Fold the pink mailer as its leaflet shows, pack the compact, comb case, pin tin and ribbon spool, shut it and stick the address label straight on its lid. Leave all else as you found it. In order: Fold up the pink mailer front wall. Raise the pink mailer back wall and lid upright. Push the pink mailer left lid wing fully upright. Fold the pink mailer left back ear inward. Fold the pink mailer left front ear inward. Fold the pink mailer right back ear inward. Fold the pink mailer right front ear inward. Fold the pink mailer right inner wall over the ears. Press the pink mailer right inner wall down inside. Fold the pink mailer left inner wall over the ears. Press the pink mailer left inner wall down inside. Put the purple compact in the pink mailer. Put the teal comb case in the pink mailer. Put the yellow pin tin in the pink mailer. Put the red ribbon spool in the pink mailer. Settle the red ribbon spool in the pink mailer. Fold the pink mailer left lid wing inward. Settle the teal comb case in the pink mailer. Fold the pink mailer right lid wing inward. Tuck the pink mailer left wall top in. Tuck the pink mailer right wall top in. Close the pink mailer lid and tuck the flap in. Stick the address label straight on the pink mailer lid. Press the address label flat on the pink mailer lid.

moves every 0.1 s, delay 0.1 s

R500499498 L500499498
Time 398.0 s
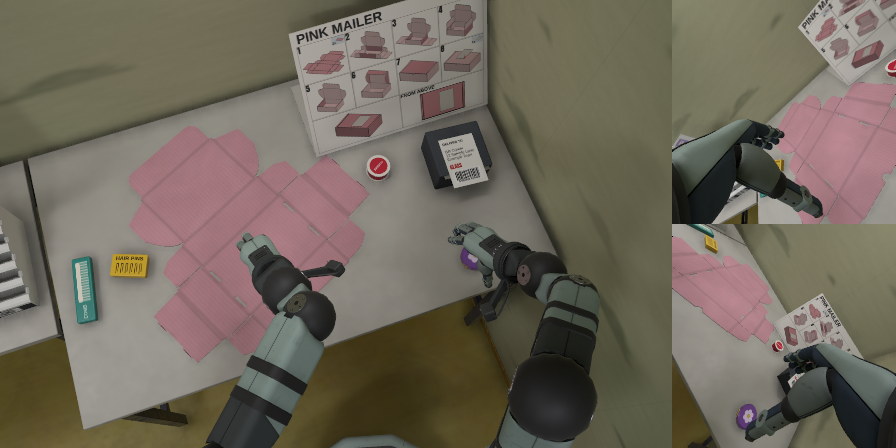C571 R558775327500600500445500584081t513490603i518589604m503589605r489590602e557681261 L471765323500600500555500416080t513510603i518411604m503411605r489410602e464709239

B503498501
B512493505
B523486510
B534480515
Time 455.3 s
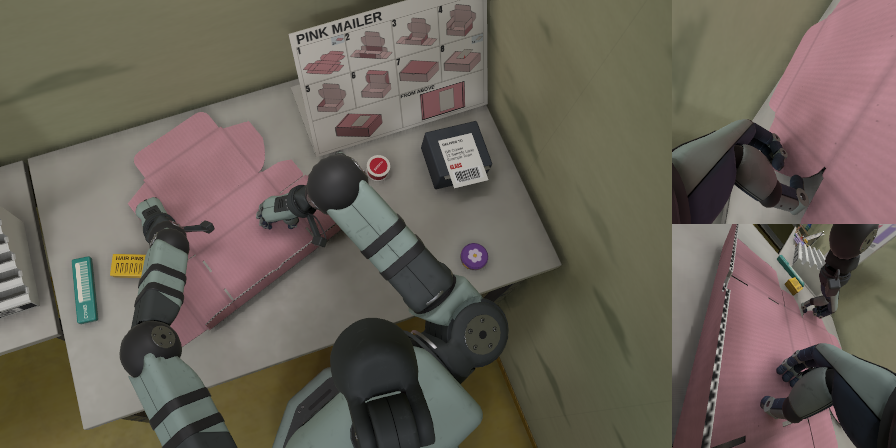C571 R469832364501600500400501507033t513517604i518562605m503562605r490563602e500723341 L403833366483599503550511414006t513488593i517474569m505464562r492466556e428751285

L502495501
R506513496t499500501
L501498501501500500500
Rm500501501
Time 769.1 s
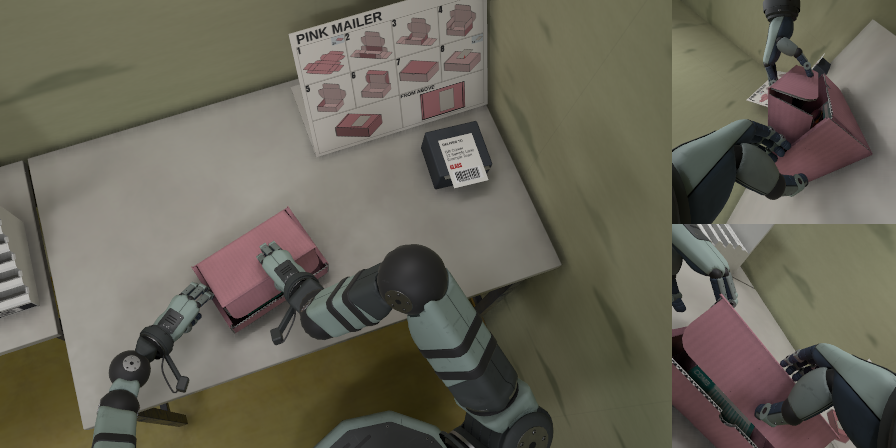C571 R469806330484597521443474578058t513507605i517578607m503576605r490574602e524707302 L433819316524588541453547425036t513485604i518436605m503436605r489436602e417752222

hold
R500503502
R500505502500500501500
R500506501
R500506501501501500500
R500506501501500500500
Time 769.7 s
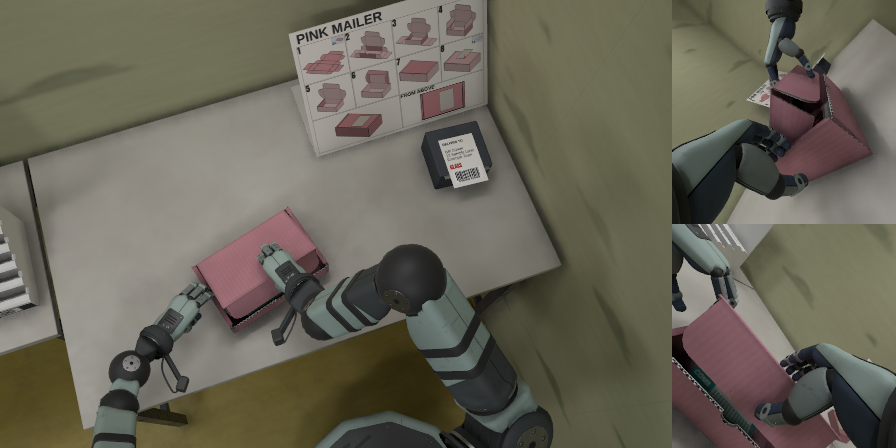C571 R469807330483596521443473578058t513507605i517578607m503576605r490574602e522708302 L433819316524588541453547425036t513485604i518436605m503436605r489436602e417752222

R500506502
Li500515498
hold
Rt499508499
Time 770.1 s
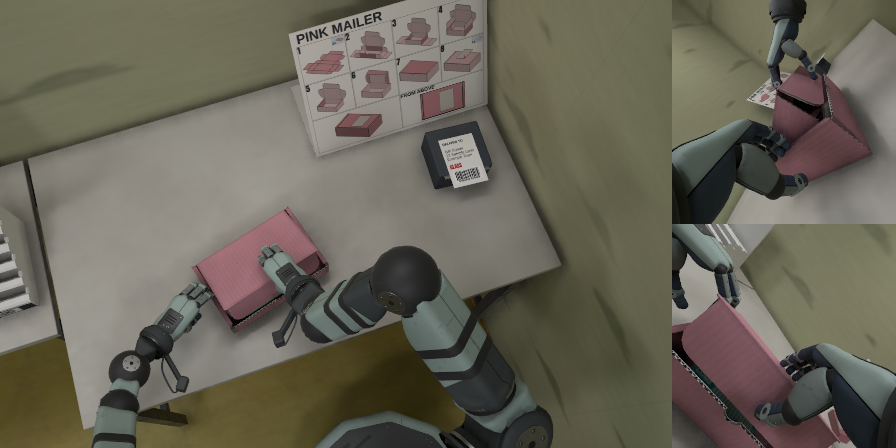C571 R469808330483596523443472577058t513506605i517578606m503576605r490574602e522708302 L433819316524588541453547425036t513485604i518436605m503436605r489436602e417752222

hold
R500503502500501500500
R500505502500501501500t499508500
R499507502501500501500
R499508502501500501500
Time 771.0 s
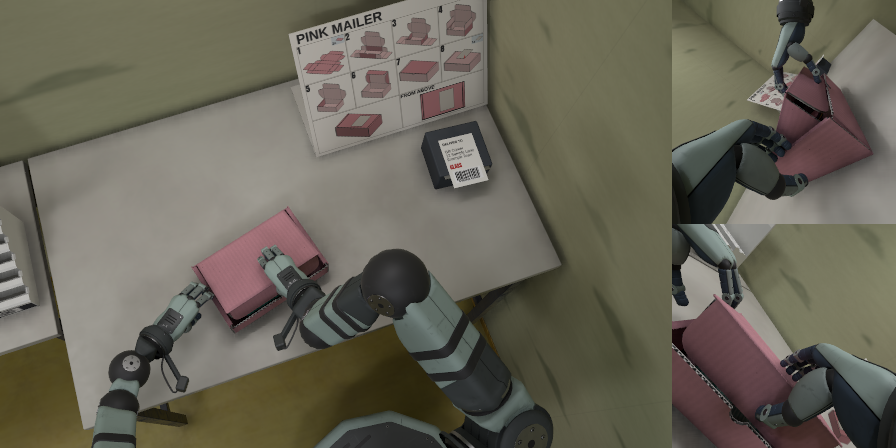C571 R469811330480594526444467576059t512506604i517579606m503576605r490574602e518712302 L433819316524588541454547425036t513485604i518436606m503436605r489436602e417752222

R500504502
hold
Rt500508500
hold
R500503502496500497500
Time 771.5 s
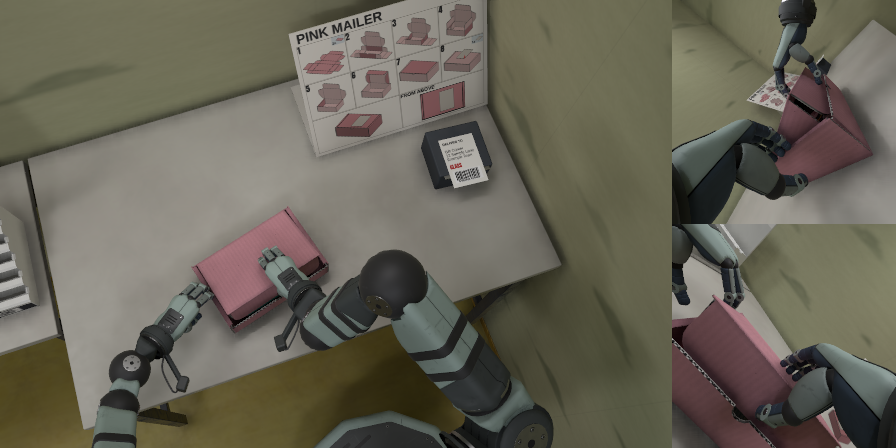C571 R469811330480594527444466576058t512506605i517579606m503576605r490574602e518712302 L433819316524588541453547425036t513485604i517437605m503436605r489436602e417752222

R500504502493500495500
R500503502492500495500 Li500514497
R499503502492500494500
R500503501492500494500
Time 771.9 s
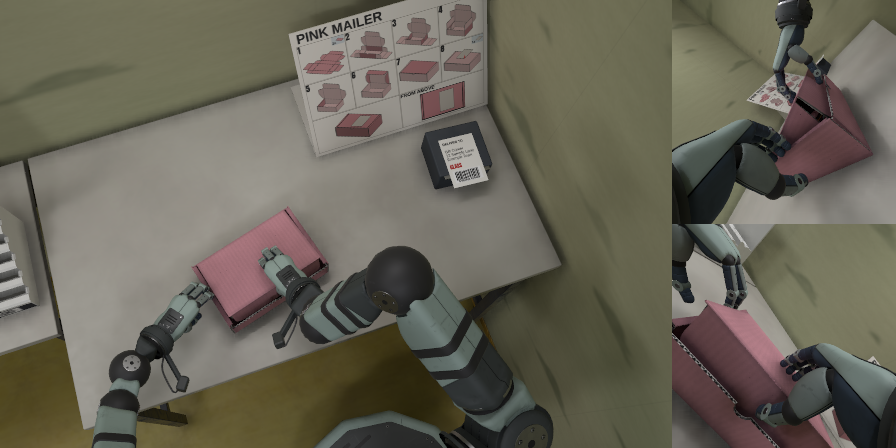C571 R469812330485597519443476578057t512507605i517578606m503576605r490574602e521710303 L433819316524588541453547425036t513485604i517437605m503436605r489436602e417752222

R501503499492500494500
R502504498492500494500
R504504497492500495500t501507500i500498500m500496500 Li500514498
R504504495493500496500t501507500i500497500m500494500r500499500
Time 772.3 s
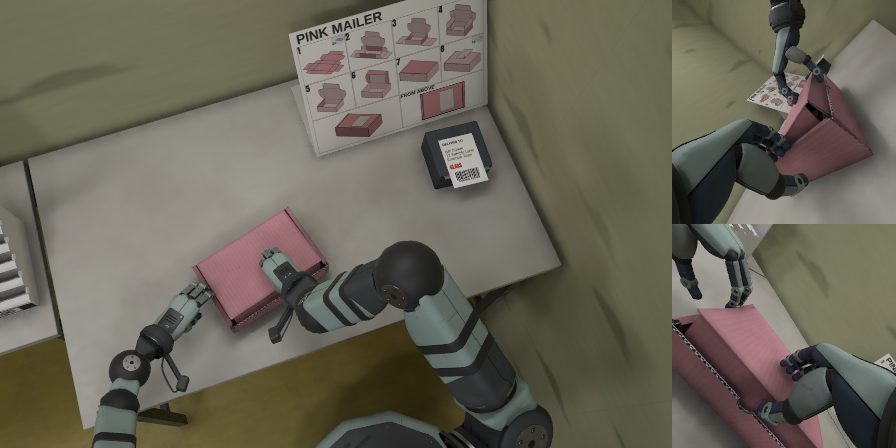C571 R470813329493599509441488580055t512510605i517579606m503578605r490574602e524709304 L433819317524588541453547425036t513485604i518437605m503436605r489436602e417752222

R504504494495500497500t501506499i500497500m500493500
R504504493496500497500t500499500m500496500r500501500
R504505494t500489500i500497499m500499500
R504505495498500499500i500499499m500501500r500502500
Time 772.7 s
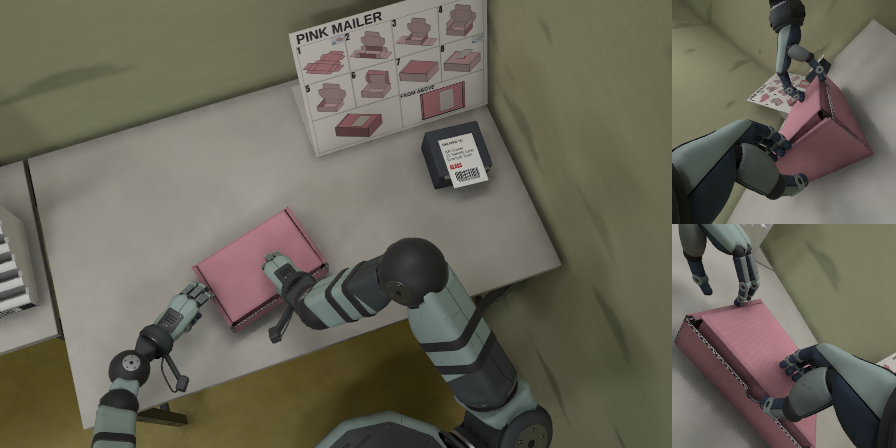C571 R471814326497600503441496581048t513514605i517575606m503574605r490574602e524709305 L433819317524588541453547425036t513485604i518436605m503436605r489436602e417752222

R499499502500500500500t500492500
R498497504
hold
hold
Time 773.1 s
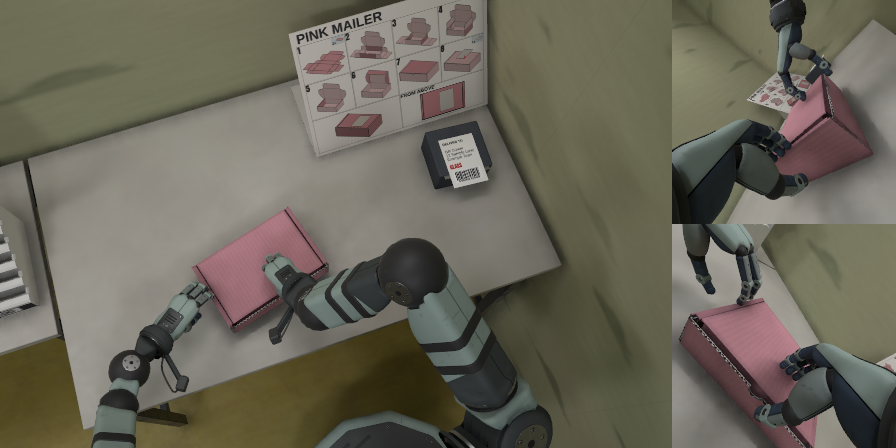C571 R472814326497600503441496581058t513504605i517575605m503575605r490575602e524708305 L433819317524588541453547425036t513485604i518436605m503436605r489436602e417752222

hold
R500501500 Li499514498
R501503499
R502505497
R503505497
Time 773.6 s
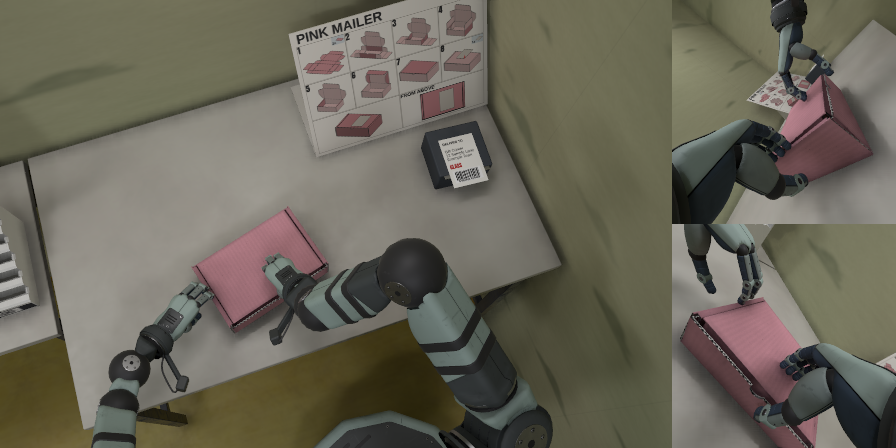C571 R472815325497600503441496581058t513504605i517575605m503575605r490575602e524709305 L433819316524588541453547425036t513485604i518436605m503436605r489436602e417752222

R503505497
R502506498
R501505500m500498500
R500503501
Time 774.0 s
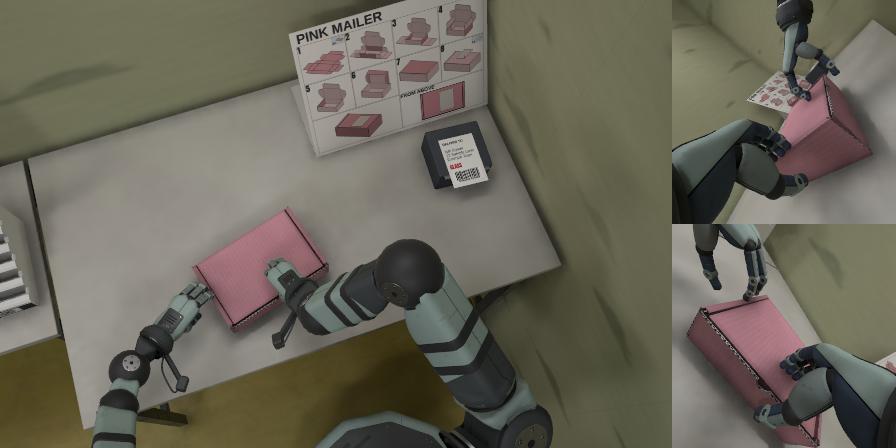C571 R473816325497600503441495581058t513504605i517575605m503576605r490575602e523710305 L433819316524588541453547425036t513485604i517436605m503436605r489436602e417752222

R500503501
Rm500498501
R501504500
R501505500
R501505500m501498501
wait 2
Li500514498
hold
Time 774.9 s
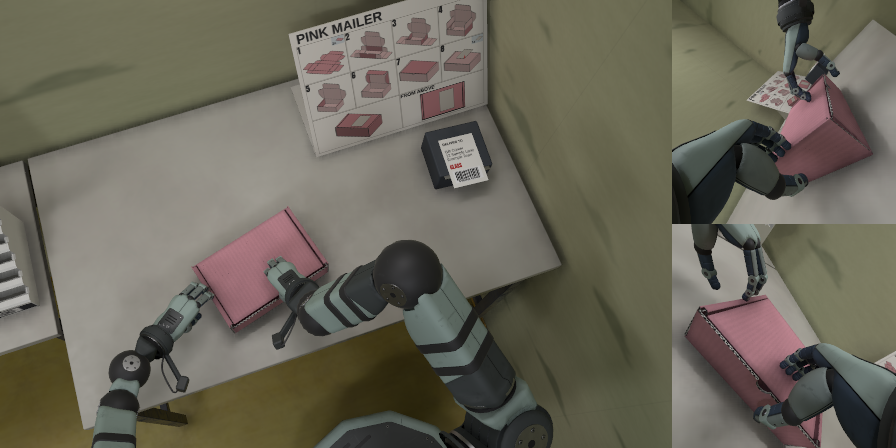C571 R472817325496600505441494581058t513504605i517575605m504574605r490575602e523710305 L433819316524588541453547425036t513485604i518436605m503436605r489436602e417752222

hold
R501494501500500500500t500502500i500498500m500497501r500498500 L499509496498500501500
R502483502502501502500t500505500i500495500m500494500r500494500 L498504495500500500500
R504476503506501505500t500508500i500491500m500491500r500491500 L496498493
R508475501510502507500t500510500i500490500m500495500 L494492491
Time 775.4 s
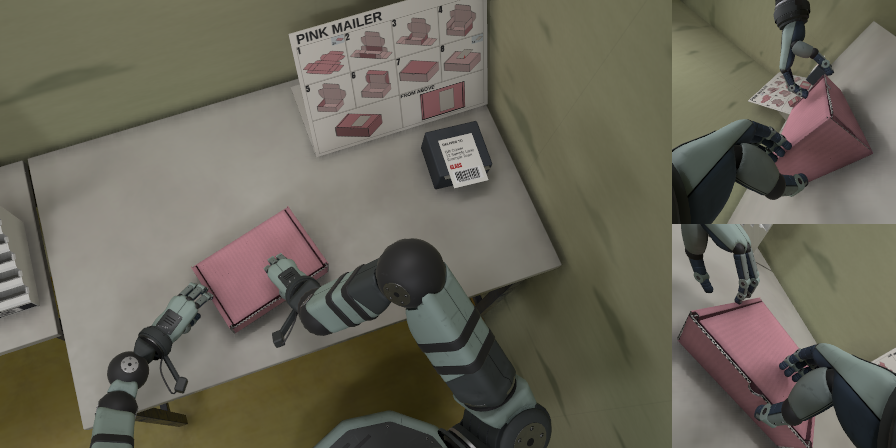C571 R473811326493599509442489581048t513509605i517569605m504568605r490569602e525706302 L432818316525588541454548426033t513485604i518442605m503436605r489436602e416751220

R511476500512502508500t500504500i500495500m500495500r500495500 L494487492i500506498
R511478500513502509500t500503500i500497500m500496500r500496500 L494483494i500491501
R512479502513503509500i500498500m500499500 L494484494i500488502
R511481502512502508500t500509498i500494499m500498499 L495485495
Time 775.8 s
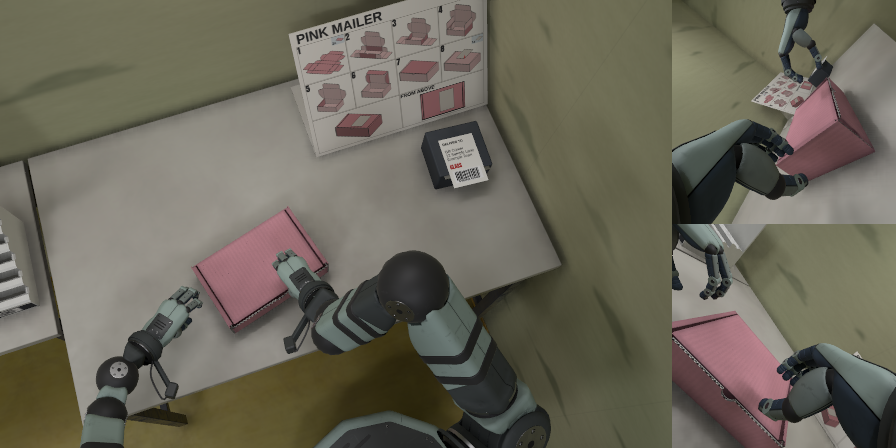C571 R477801327482594527448467579037t513514605i517563605m504563605r490564602e523702296 L429813313524588541453547425034t513485604i517441605m503436605r489436602e415746217

R507488501508501505500t500502500i500499500m500499500 L497491497i500496500
R503496500 L500497499i500498500
hold
hold
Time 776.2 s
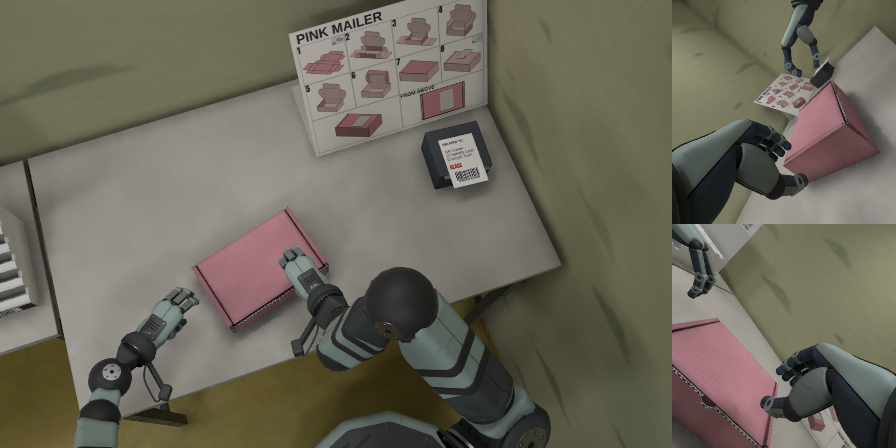C571 R478798328478591534450460577033t513516605i517562605m504563605r490563602e520701292 L428810312524588541453547425036t513485604i517437605m503436605r489436602e415744216

hold
hold
R502499498 L502499499
R502499498
hold
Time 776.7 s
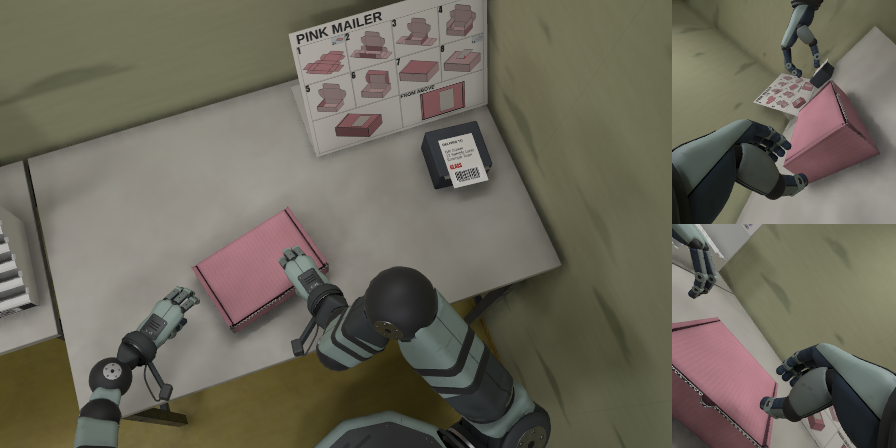C571 R479798328478592534450460577034t513516605i517562605m504562605r490563602e520701292 L428810312524588541453547425036t513485604i517436605m503436605r489436602e415744216

hold
hold
L500499500500499500500 B500501499
L499499499 B499503496
L498499498500498500500 B498505492
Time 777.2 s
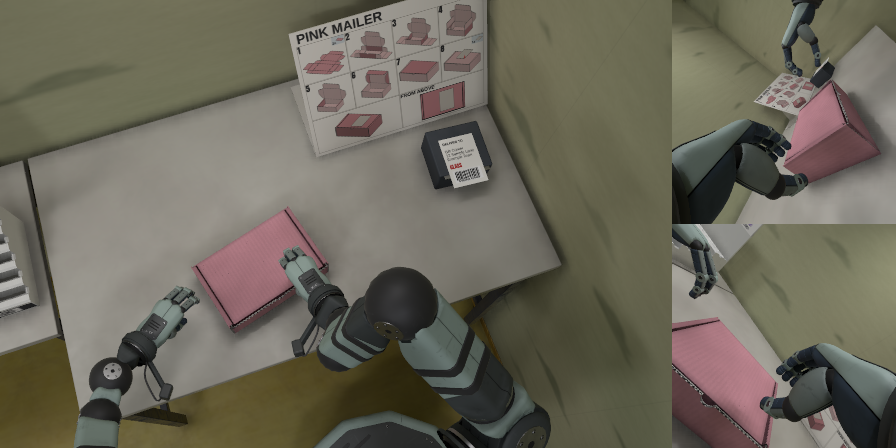C571 R479798328478592534450460577034t513516605i517562605m504562605r490563602e520701291 L428810312524588541454547425036t513485604i517436605m503436605r489436602e414744216

L497499497500498500500 B497507489
L496499496500497500500 B497508487
L494499496500497501500 B496510484
L493500497500496501500 B496511482
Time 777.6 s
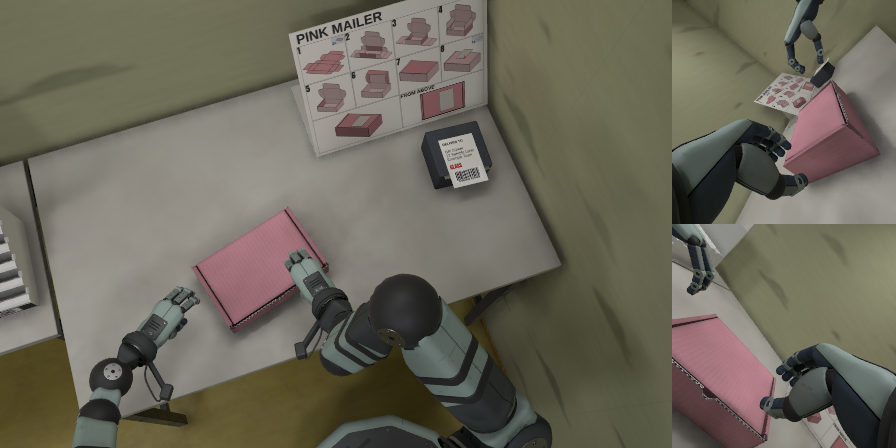C571 R482798326479592535453460579034t513516605i517562605m504562605r490563602e522701289 L428810312524588540454547425036t513485604i517436605m503436605r489436602e412744216

L492500496500496500500 B495512480
L492500495500496500500 B495513479
L492499496500496500500 B494514478
L492499496500495500500 B494515477
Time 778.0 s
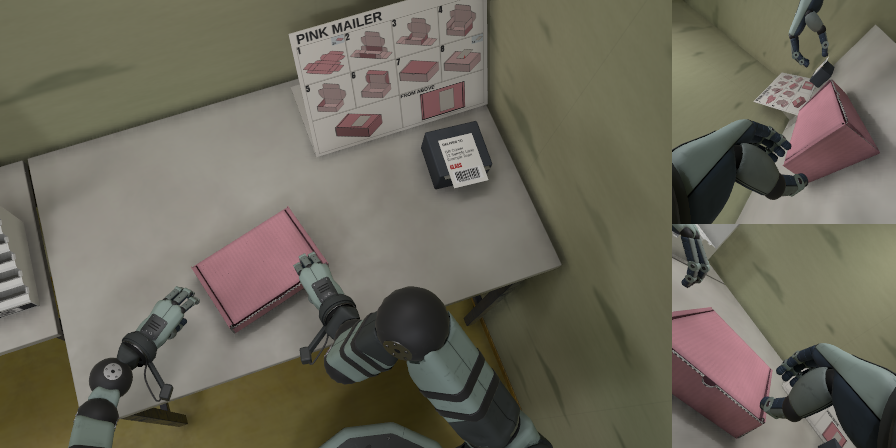C571 R487798324482592536458460581034t513516605i517562605m504562605r490563602e524701284 L428810312524588540454547425036t513485604i517436605m503436605r489436602e409743216

L491499495500495500500 B495515477
L491499495500496500500 B495514477
L492500496500496500500 B495514478
L493500497500496500500 B495513479
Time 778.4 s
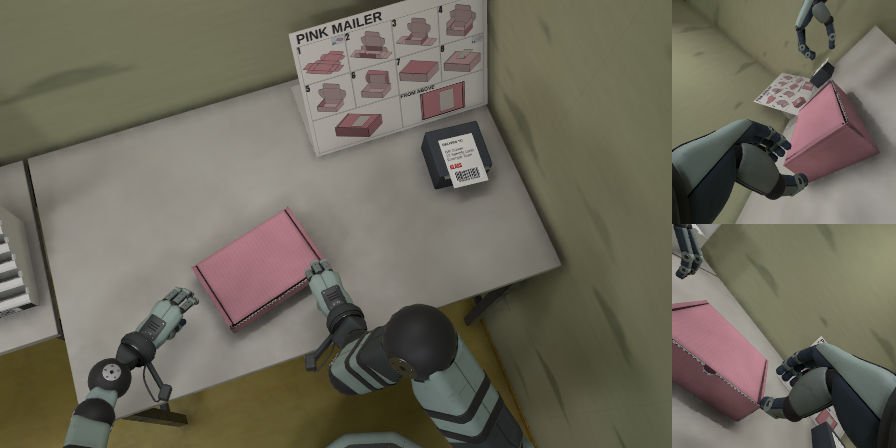C571 R491798321484592537464460584034t513516605i517562605m504562605r490563602e526701279 L427810312524588540454547425036t513485604i517436605m503436605r489436602e406743216

L494499497500496500500 B495512481
L494499496500497500500 B496510484
L496499497500497501500 B497509486
L496499498500497501500 B497507488
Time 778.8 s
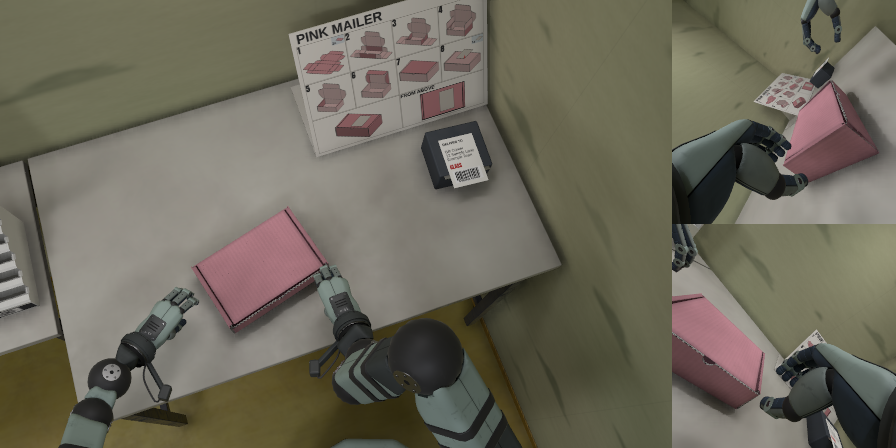C571 R495798319486591538468460586034t513516605i517562605m504562605r490563602e527701275 L427810312524588540454547425036t513485604i517436605m503436605r489436602e403742216

L498500499500498500500 B497506491
L499499498 B498504494
hold
hold
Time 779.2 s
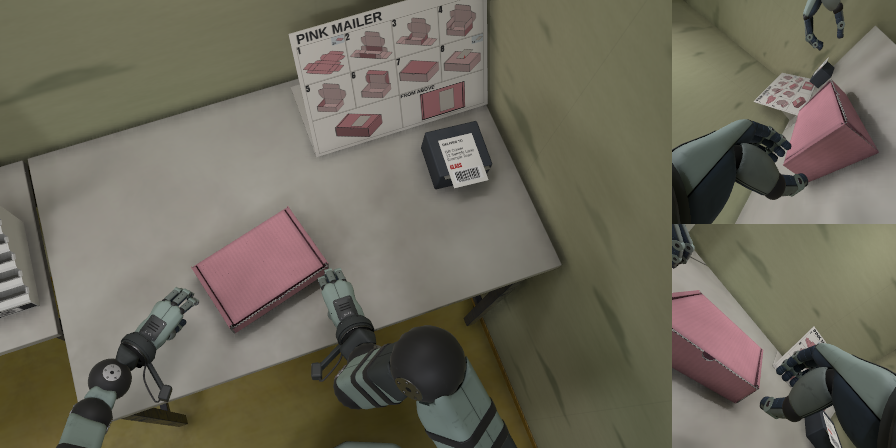C571 R496798318487591538470460586034t513516605i517562605m504562605r490563602e528701273 L427810312524588540454547425036t513485604i517436605m503436605r489436602e402742216

hold
hold
hold
hold
R513499513501499500500
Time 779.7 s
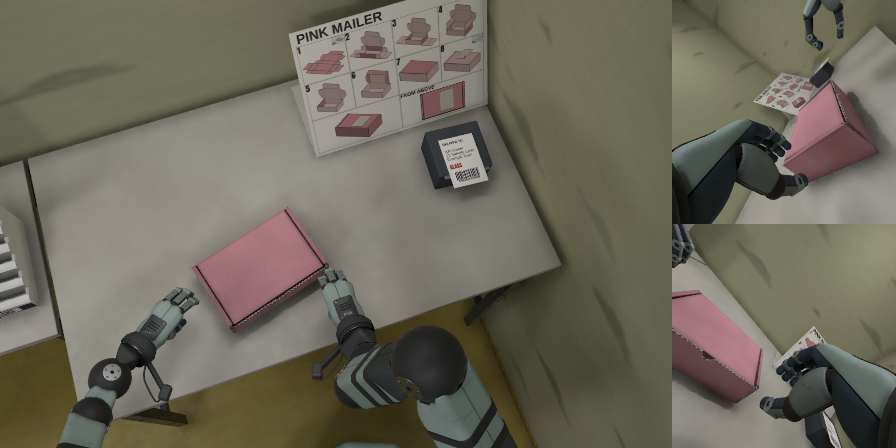C571 R496798318487592538470460586034t513516605i517562605m504562605r490563602e527701273 L427810312524588540454547425036t513485604i517436605m503436605r489436602e402742216

R525498527501498501500
R531497535501498501500
R531497535501498501500
R529497533502498501500
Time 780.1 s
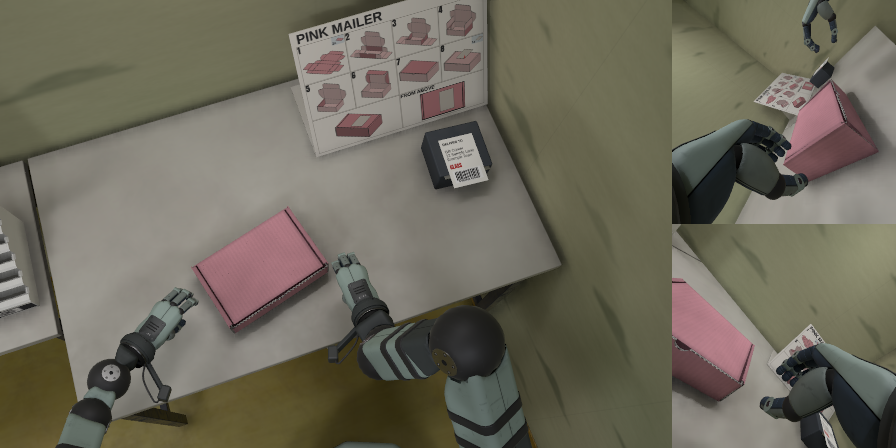C571 R506797329485591539468458585034t513516605i517562605m504562605r490563602e550701282 L428810312524588540454547425036t513485604i517436605m503436605r489436602e402742216

R528497531502497501500
R528496532502497501500
R528497532502497501500
R530499529503498501500
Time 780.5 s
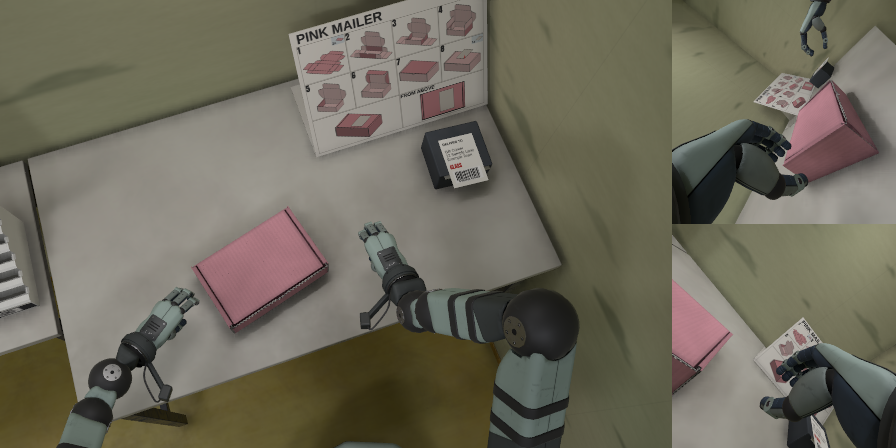C571 R518796343483590541466456583034t513516605i517562605m504562605r490563602e569704286 L428810312524588540454547425036t513485604i517436605m503436605r489436602e402742216

R532501526504499501500
R536504520506501502500
R540506515507502503500
R542507513508503503500
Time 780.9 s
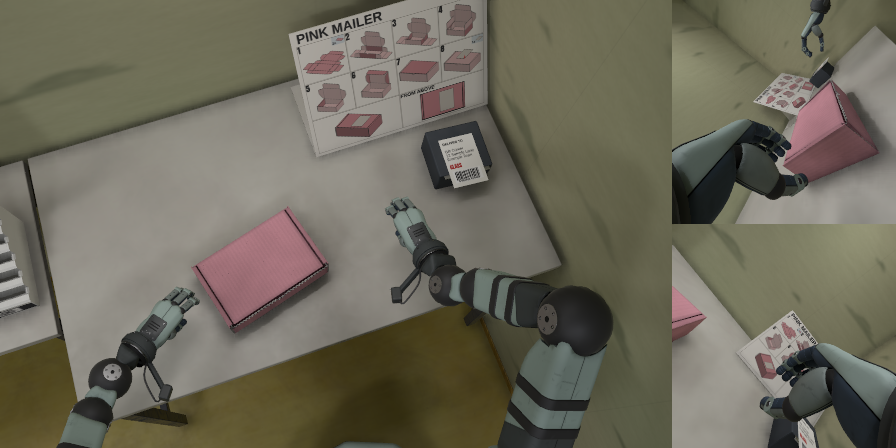C571 R532798354481586547467450580034t513516605i517562605m504562605r490563602e580710288 L428810312524588540454547425036t513485604i517436605m503436605r489436602e402742216

R541508513508503503500
R541507514508503504500
R542507514509503504500
R540509513509503503500
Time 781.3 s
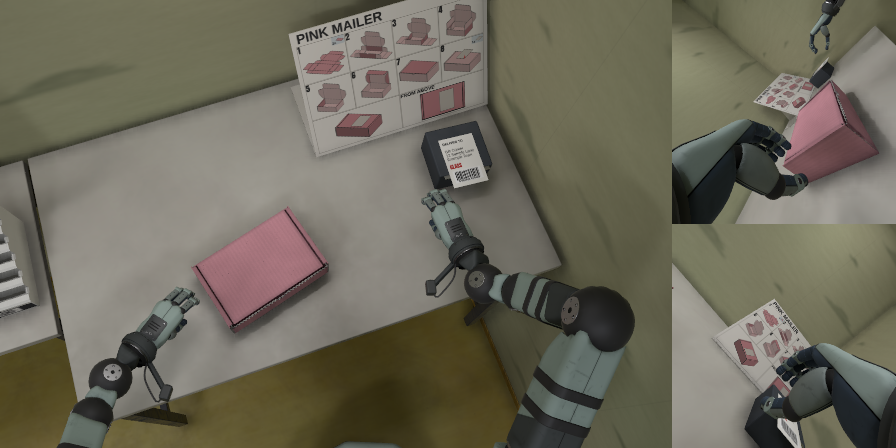C571 R550801361479580557473439575034t513516605i517562605m504562605r490563602e591721290 L428810312524588540454547425036t513485604i517436605m503436605r489436602e402742216

R536512512510503503500
R531518509512503504500
R529523507513504505500
R529525507514505504500
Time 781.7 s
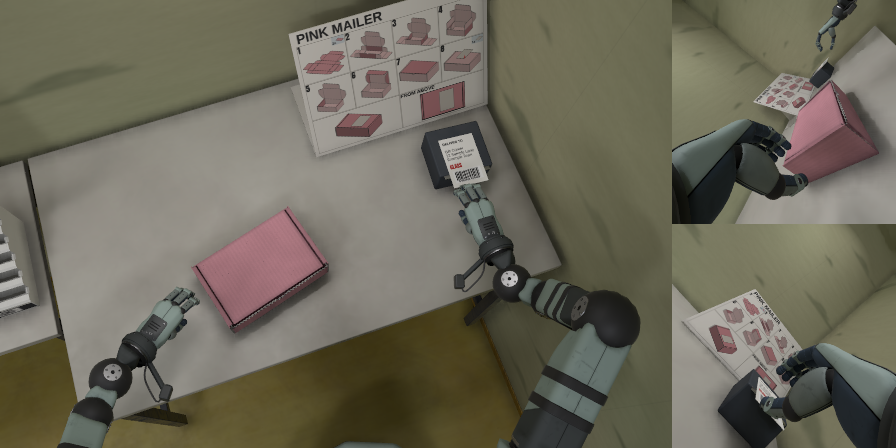C571 R565807366478569569480427566034t513516605i517562605m504562605r490563602e597740292 L428810312524588540454547425036t513485604i517436605m503436605r489436602e402742216

R527524507514505504500
R517516503509503503500
R505506499
hold
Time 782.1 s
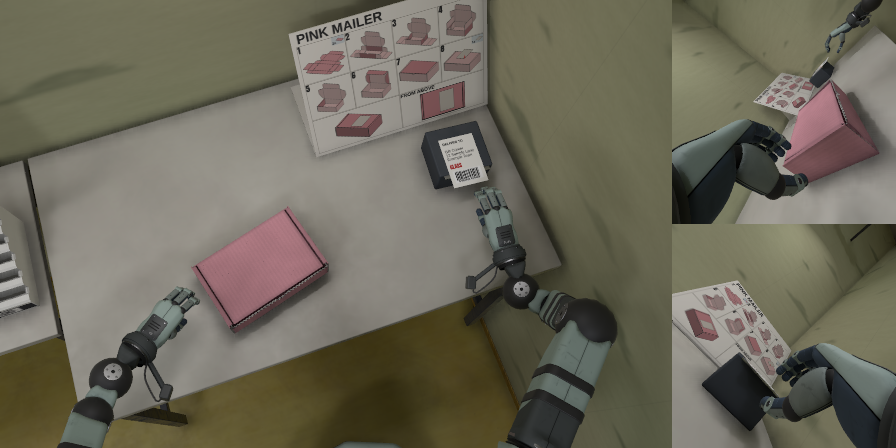C571 R574815369480556580487417554034t513516605i517562605m504562605r490563602e597755293 L428810312524588540453547425036t513485604i517436605m503436605r489436602e402742216

hold
hold
hold
hold
R499499498
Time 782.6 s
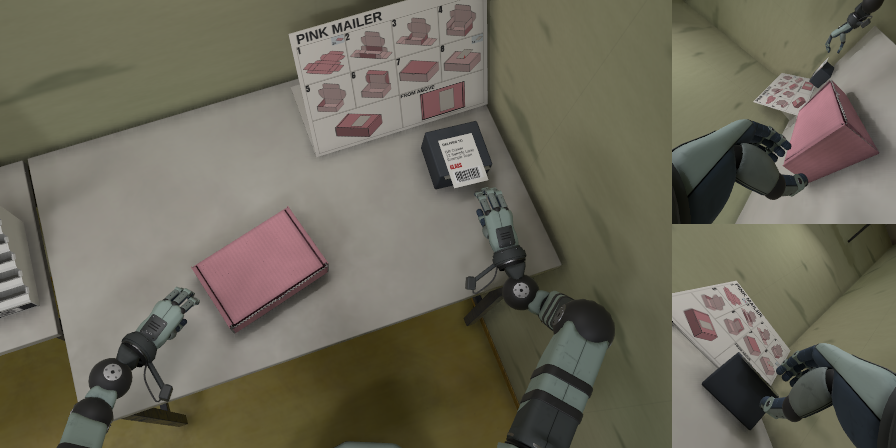C571 R574815369480556580487417554034t513516605i517562605m504562605r490563602e597756293 L428810312524588540454547425036t513485604i517436605m503436605r489436602e402742216

hold
R499498499
hold
hold
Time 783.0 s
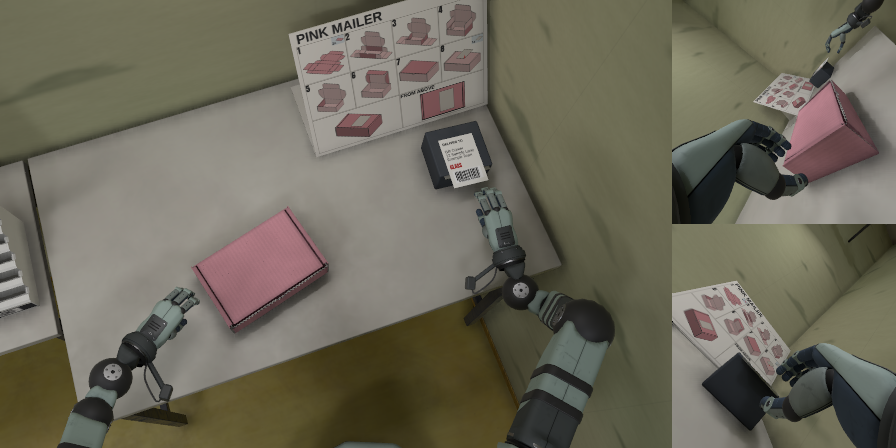C571 R574815369480556580487417554034t513516605i517562605m504562605r490563602e597755293 L428810312524588540454547425036t513485604i517436605m503436605r489436602e402742216

R498500504502500500500e501508499
R496501511504500501500
R495502514505500501500e493519501
R493502515505500501500
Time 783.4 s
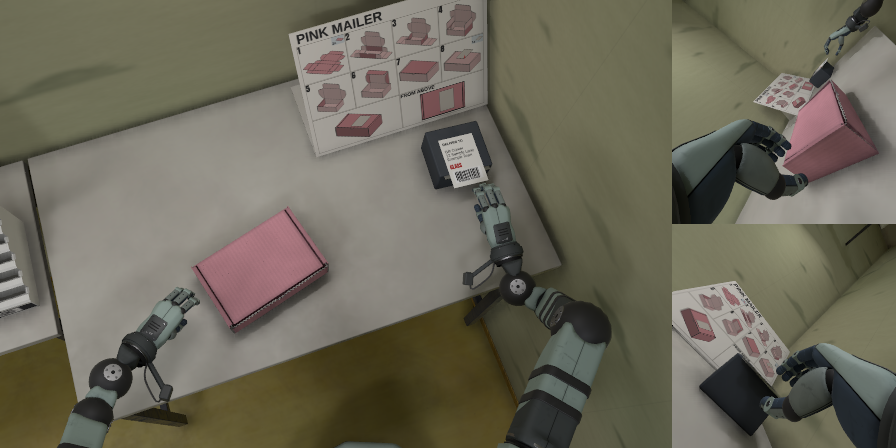C571 R572816373479552583487415550034t513516605i517562605m504562605r490563602e596760293 L428810312524588540454547425036t513485604i517436605m503436605r489436602e402742216

R495501515504500501500
R495500515503500501500
R495499515
R495499513502500500500
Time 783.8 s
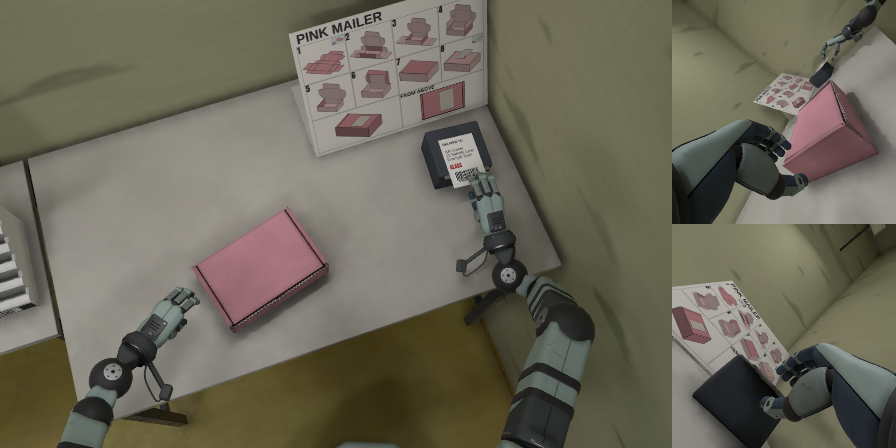C571 R570816381478548585489412547034t513516605i517562605m504562605r490563602e592765294 L428810312524588540453547425036t513485604i517436605m503436605r489436602e402741217

R497499507
hold
hold
hold
hold
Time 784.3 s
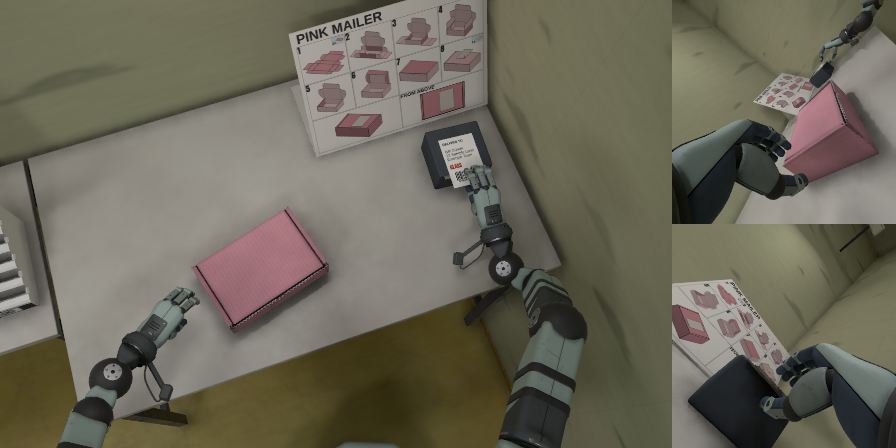C571 R570817383478547586488412546034t513516605i517562605m504562605r490563602e590766295 L428810312524588540454547425036t513485604i517436605m503436605r489436602e402741217

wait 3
R499498499t500504500i500496500m500496500r500496500
Rt500505500i500494500m500495500r500495500
R499499499t500505500m500495500r500494500
Rt500505500i500494500m500495500r500494500
Rt500505500i500494500m500495500r500494500
